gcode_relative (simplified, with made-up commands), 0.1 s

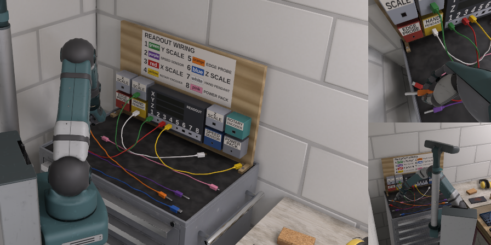R 279 592 73, -37 64 -67, 79 -16 -59, 0, tips 10 29 124, 22 47 120, 5 40 64. Base. Camera -255 -1235 1118, 41 78 -48, 90 -43 6

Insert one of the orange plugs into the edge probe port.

G91 G1 X5.6 Y5.6 Z0.2 A0.2 B1.9 C-3.2 S0.0
